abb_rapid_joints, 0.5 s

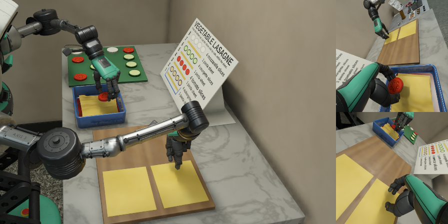R joints 102 47 -75 53 107 -96 -79, 611 -348 66, -1 -18 -98, 5 98 -18, 27, tips 15 26 124, 24 68 126, 6 68 126, -10 41 65, -21 39 59. L joints 103 48 -79 120 86 -64 16, 466 26 90, 0 0 -100, -54 84 0, 41, tips 15 -17 124, 24 -73 125, 6 -73 125, -10 -43 56, -22 -42 51. Torso joints 161. Base. Camera 317 -1045 771, 28 77 -57, 95 -30 6
T_ROB_R: MoveAbsJ [102.1,46.7,-75.0,52.5,107.2,-96.0,-78.7], vmax, fine, tool0;
T_ROB_R: g_MoveTo 27.5;
T_ROB_R: Set_thumb [14.8,25.5,124.3];
T_ROB_R: Set_index [23.9,68.0,125.7];
T_ROB_R: Set_middle [6.2,68.0,125.8];
T_ROB_R: Set_ring [-10.3,40.7,65.4];
T_ROB_R: Set_little [-21.4,38.9,59.4];
T_ROB_L: MoveAbsJ [103.4,48.3,-78.6,119.6,85.9,-63.8,15.9], vmax, fine, tool0;
T_ROB_L: g_MoveTo 40.5;
T_ROB_L: Set_thumb [14.9,-17.3,124.3];
T_ROB_L: Set_index [24.1,-73.1,125.3];
T_ROB_L: Set_middle [6.5,-72.6,124.7];
T_ROB_L: Set_ring [-10.3,-42.8,55.8];
T_ROB_L: Set_little [-21.8,-41.9,50.8];
Set_torso [161.3];
Set_base [0.0,0.0,0.0];

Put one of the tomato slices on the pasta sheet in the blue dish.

T_ROB_R: MoveAbsJ [102.1,46.8,-75.0,52.6,107.3,-96.0,-78.7], vmax, fine, tool0;
T_ROB_R: g_MoveTo 27.3;
T_ROB_R: Set_thumb [14.9,25.6,124.3];
T_ROB_R: Set_index [23.9,68.1,125.7];
T_ROB_R: Set_middle [6.3,68.0,125.8];
T_ROB_R: Set_ring [-10.3,40.7,65.0];
T_ROB_R: Set_little [-21.2,38.8,59.3];
T_ROB_L: MoveAbsJ [100.1,47.1,-83.5,119.2,79.6,-58.7,16.8], vmax, fine, tool0;
T_ROB_L: g_MoveTo 25.5;
T_ROB_L: Set_thumb [16.1,-24.9,123.4];
T_ROB_L: Set_index [23.6,-68.5,124.5];
T_ROB_L: Set_middle [6.3,-68.9,123.8];
T_ROB_L: Set_ring [-10.7,-42.3,56.4];
T_ROB_L: Set_little [-21.1,-41.0,51.5];
Set_base [0.1,-0.1,0.0];
